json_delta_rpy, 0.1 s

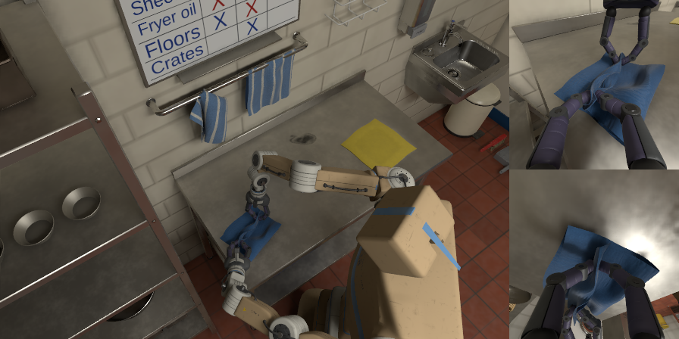R 480 -256 905, 1 21 -98, -100 7 1, 1, tips 0 -6 146, 0 12 145. L 522 -130 914, 15 -88 -44, -98 -17 1, 0, tips 0 7 147, 0 -9 149. Camera 298 440 2299, 14 -55 -83, -98 -20 -3

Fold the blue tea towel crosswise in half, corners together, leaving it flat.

{"right": {"position": {"x": 0.3, "y": 0.1, "z": -1.7}, "grip": 0.00}, "left": {"position": {"x": -0.4, "y": 0.7, "z": 3.3}}}
